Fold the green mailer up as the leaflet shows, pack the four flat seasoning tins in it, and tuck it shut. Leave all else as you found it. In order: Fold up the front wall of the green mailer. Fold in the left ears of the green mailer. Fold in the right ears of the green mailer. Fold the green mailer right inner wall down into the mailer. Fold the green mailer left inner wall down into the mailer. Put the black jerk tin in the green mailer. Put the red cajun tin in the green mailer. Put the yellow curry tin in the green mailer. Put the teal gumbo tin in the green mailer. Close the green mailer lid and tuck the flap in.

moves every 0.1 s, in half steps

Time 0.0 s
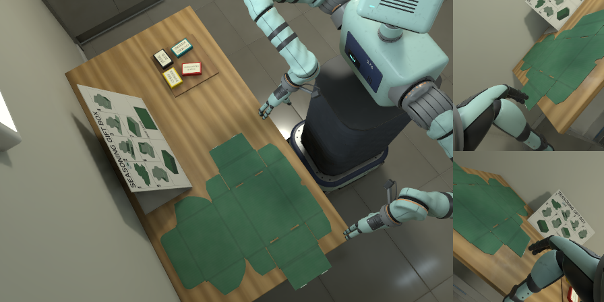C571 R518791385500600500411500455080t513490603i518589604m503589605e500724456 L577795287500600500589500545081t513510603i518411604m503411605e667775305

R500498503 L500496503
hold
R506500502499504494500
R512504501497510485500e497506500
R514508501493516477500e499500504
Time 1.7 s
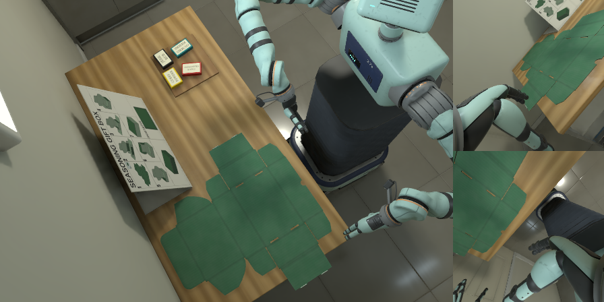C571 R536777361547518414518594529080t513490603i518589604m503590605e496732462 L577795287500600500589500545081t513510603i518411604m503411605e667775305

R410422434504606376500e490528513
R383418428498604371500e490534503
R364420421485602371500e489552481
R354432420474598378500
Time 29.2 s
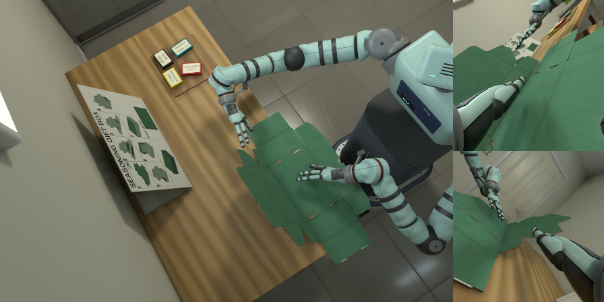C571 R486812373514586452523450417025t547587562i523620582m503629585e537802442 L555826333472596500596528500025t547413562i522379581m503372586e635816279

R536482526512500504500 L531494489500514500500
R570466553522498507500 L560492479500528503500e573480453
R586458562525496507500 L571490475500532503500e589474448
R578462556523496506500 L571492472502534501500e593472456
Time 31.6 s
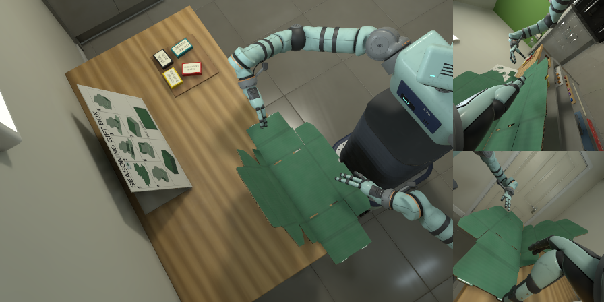C571 R504805385509595472528470409080t514492604i518588605m504588605e540800462 L585824322472595515583531453025t547413562i522379581m503372586e676800263

R539500429512494504500t498516501i500489501m500488500 L557516496505516507500
R549498412513494506500i500488500m500488500 L567520496507518508500
R551500410512494507500t500509500i500489500m500488500 L565524498507516508500e576480514
R549502412512494507500t500510500i500489500m500488500 L557530502505514507500e563494517
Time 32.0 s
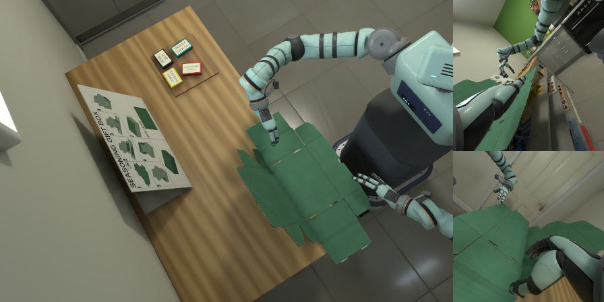C571 R514806366506598482534481408053t513507605i518573605m504573605e537799451 L599829322469592523574538445025t547413562i522379581m503372586e693794265

R548504413512494504500t500513500i500488500m500488500 L545538505505512507500e545510517
R547504412512494504500t500511500i500488500m500488500 L525544507505508504500
R546504409513494506500t500510500i500488500m500488500 L508548509502504501500
R546502409512494507500t500511500i500487500m500488500 L497546510
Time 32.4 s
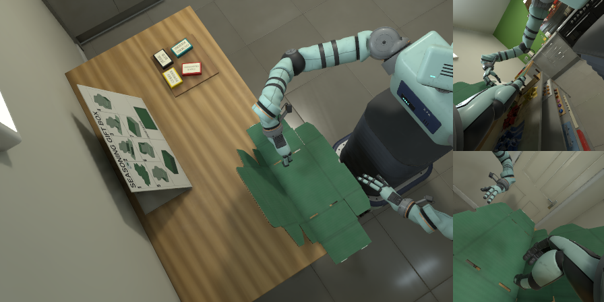C571 R524807346504600493539492408025t513520605i518558606m504558605e535796433 L603840323468591527570542442025t547413562i522379581m503372586e699800269

R547506412511494506500t500511500i500488500m500488500 L491540511500500500500
R539528429509494505500t500505498i500496499m500498499 L479524511500498500500
R528554451506496505500t502519493i499487495m500493497 L466506511499496502500
R514564476503498502500t500503500i500498500m500498500 L459498511499496502500
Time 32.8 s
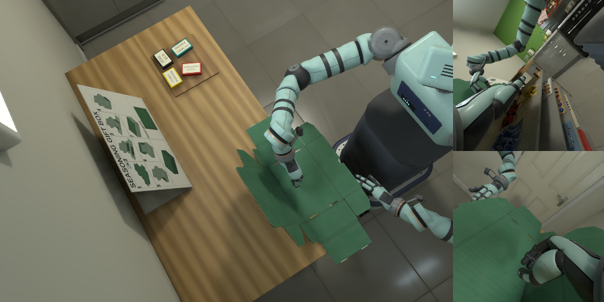C571 R531816332500600501543500410001t513535602i517546603m504550604e538796418 L597845325467591526571542443025t547413562i522379581m503372586e695809270

R504560495t501513496i499490497m500494499 L460496509500496500500
R503546502t503521489i499485493m500492497 L475494506
R503530502t500496502i500502501m500500501 L492490504
R503514502t501502499i500498499m500500501 L500474503
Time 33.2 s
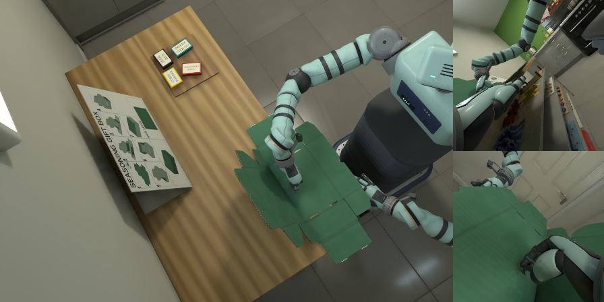C571 R531824331500600500543500410000t511538602i517543603m503545603e539801418 L593843326467591526572542444025t547413562i522379581m503372586e689813270

Rt503512495i499492497m500498499 L499456502500502500500m501499499
Rt502492503i500505502m500503502 L495446496500506500500
Rt502491503i501507503m500504502 L491444493500508500500
Ri501508503m500503502 L484448488499508502500
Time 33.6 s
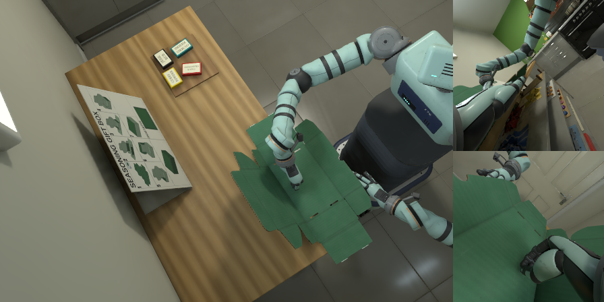C571 R531823331500600500543500410000t511537602i517543603m504546604e539801417 L591833324468591527569542441024t547413562i522379581m504372587e686806266

Rt503490504i501509504m500503502 L478450485500508500500
Rt503489504i501510504m500504502 L472452483500508500500
Rt503488504i501511504 L466456481500506500500m498497497
Rt503487503i501511503 L463462479497504498500m497497496
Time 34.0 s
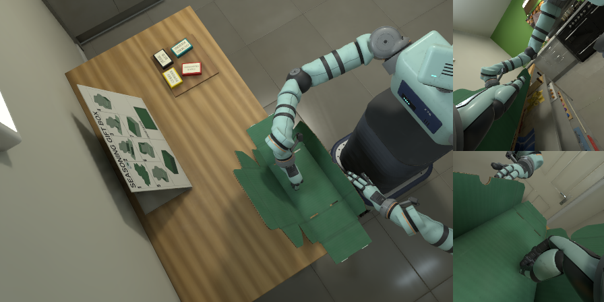C571 R531823331500600500543500410000t512536603i518544605m504547605e539801417 L586825321470591528566541437024t547413562i522379581m507373588e679802264

Ri501512503m500504502 L462468477495500493500m496497496
Rt504486503 L460478473495498493500m496497497
Rt504486503i501513503 L457486471493498492500m495496495
Rt503486502i501513502 L457494471493498492500m495495494
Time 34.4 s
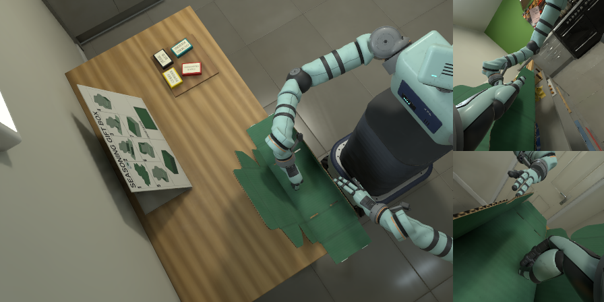C571 R531823331500600500543500410001t513533604i518546605m504547605e539801417 L577820314476594523567533434024t547413562i522379581m508372587e670799263

Rt503486502m499504501 L454502471493498492500m494496494
Ri501512502 L455512473492498491500m493496495
Rt502488503 L463516476493496492500m493497496
Rt501500500i500501500m500499500 L477510487495496496500m492500499
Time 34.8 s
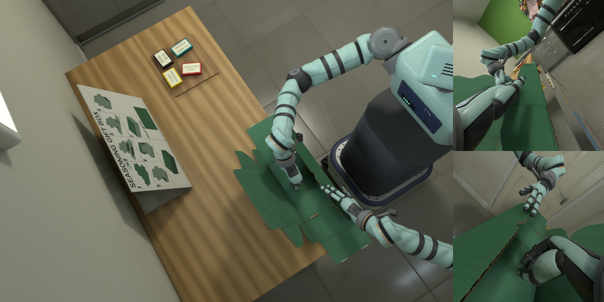C571 R531823331500600500543500410006t514531604i518549605m503549605e539801417 L569823309481596519569527433027t547413562i523379581m502367580e660799264

Rt501511497i499493498m501495499 L492504497m494501501
Rt502519492i499486495m501492497 Lm501501501
Rt502521491i499486494 Li498501501m504500500
Rt502517493i499492496 Li498501502m504501501
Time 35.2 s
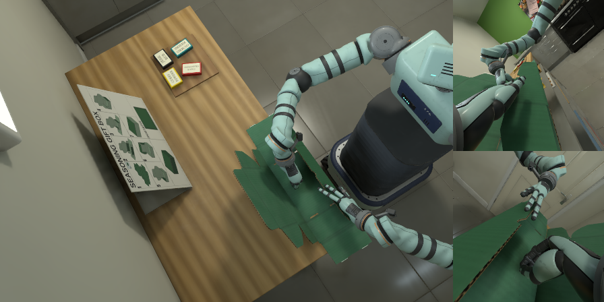C571 R531824332500600500543500410000t513536602i518543603m504542603e539801418 L568823309480596518569527433026t547413562i524379580m500370584e660799264

Rt499494503i500505502m499506502 Li497501502
R500498500t499492503 L500500500500500500500m504501501
Rt499491503 L500500500i496501501m504500499
R499502502t500492502i500503501m500502501 Lm504501500
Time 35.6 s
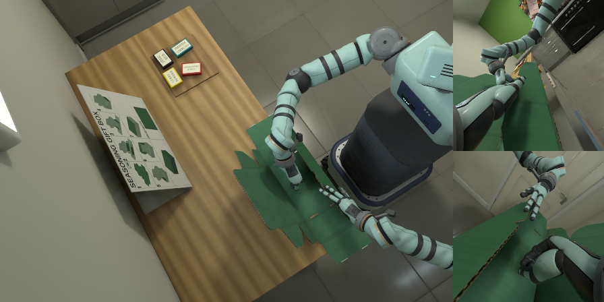C571 R531823331500600500543500410001t513533604i518546605m503548605e539801417 L568823308480596519569527433025t547413562i524379582m502371586e660799264

Rt499492502i500503501 Lm504500499
Li495500500m504499498
Rt499492502 Lm504499497
Ri501502501 Lm504499497
R499510504i501502501 L500504500i494500499m505499497
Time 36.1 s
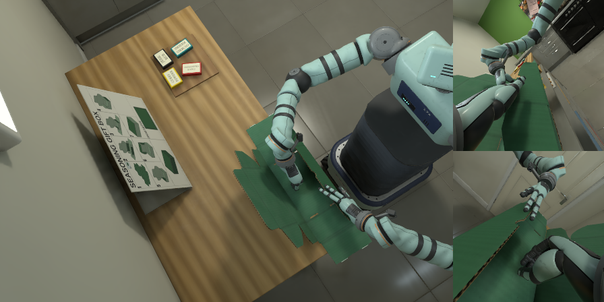C571 R531823331500600500543500410003t513532604i518547605m503548605e539801417 L568823309480596519569527433025t547413562i524380582m503372586e660799264

R500520503 L501508498498500496500i494500499m505499497
R502524504500500500500t499492502i500503501 Li494501499m505499496
R499526504 Li494501499
Li494501499m505499496
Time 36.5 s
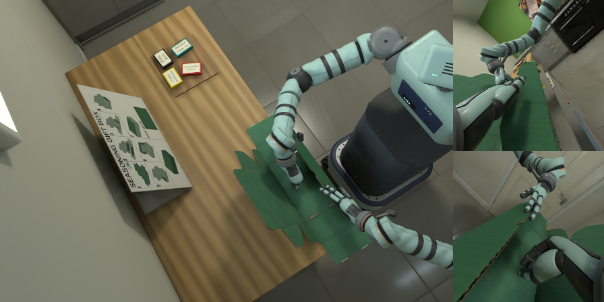C571 R532823331500600499543500410003t511531604i518547605m503548605e539801417 L569823309481596518569526433026t547413562i523378578m504371583e660799264

Li494502500m504498495
Li494503502m503500499
Rt501492502
Rt502492502 Li495504504m501502503
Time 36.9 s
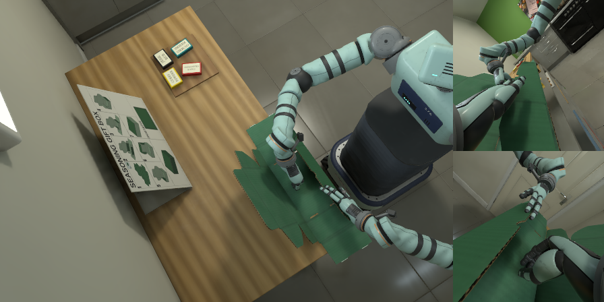C571 R532823331500600500543500410003t511531604i518547605m503548605e539801417 L569824308481597518569526433026t547413562i522378577m505369581e660800264

Ri500504501
Li496504505m501502503
Rt502491502 L497502500m501502503
Rt503491502 Li497504505m501502503
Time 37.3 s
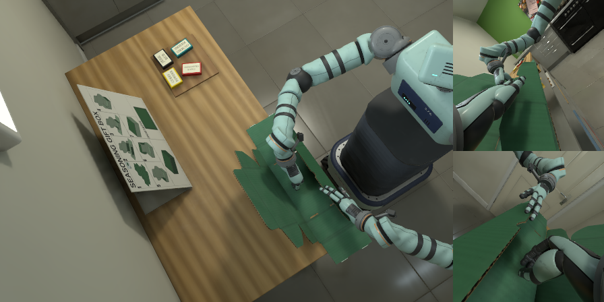C571 R532823331500600500543500410003t511531604i518547605m503548605e539801417 L568824309481596518569526433026t547413562i521379579m504370582e659800264

Li497504505m501502503
Li497504505m502502503
Li498504505m502502504
Rt504491502i500505501 Li498504505
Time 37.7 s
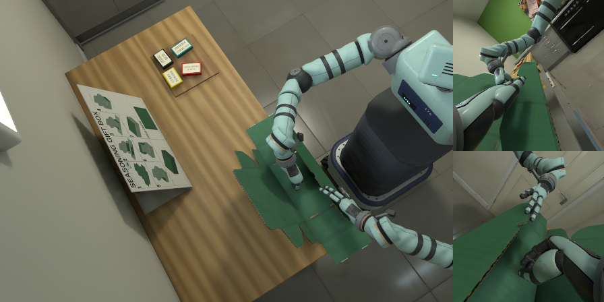C571 R532823331500600500543500410004t511531604i518547605m503548605e539801417 L568823309481596518569527433026t547413562i521380580m503370583e659800264

Li498504505
Li498504506
Li499504505m503503504
Li499503504m503504505
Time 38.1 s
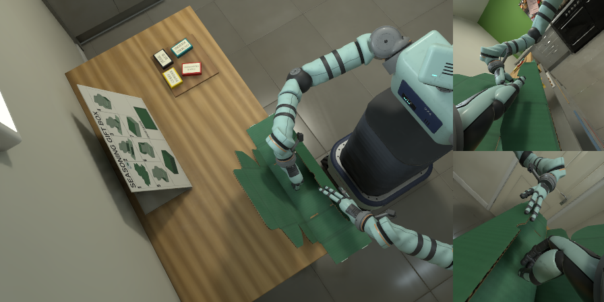C571 R532823331500600500543500410004t512531604i518548605m503548605e539801417 L568823308481596519570527433025t547413562i521380582m503370584e660800264

Rt504491503
Rt505491503 Li499503503
L500504500497500498500i500503503
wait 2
Rt505490502
Ri500502501 Li499502502
Rt505489502
Ri501501501 Lm504504505
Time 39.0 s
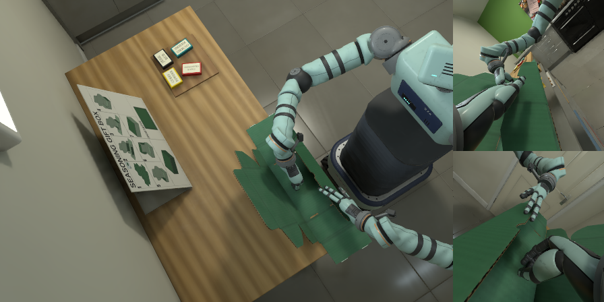C571 R532823331500600500543500410005t512531605i518549606m503548605e539801417 L568823308481596518570526434025t547413562i522380582m503370584e660799264

Li499501502
Lm504504505
Ri500502501 Li499501501
Li499504504m504505506
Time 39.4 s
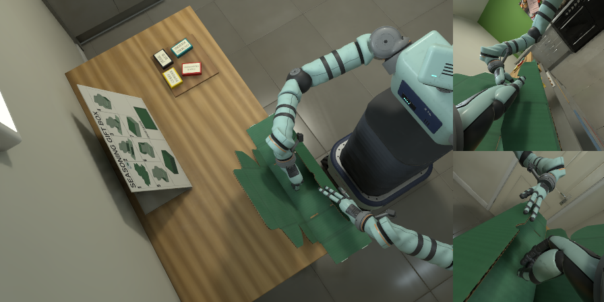C571 R532823331500600500543500410005t513530605i518548606m503548605e539801417 L568823308481596518570526434025t547413562i522381583m503369584e660799264

Li499501501m504506506
Li499500499
Ri500502500 Li499499498
Rt504491502 Li499499498m504506505
Li499499498
Li499499498m504506505
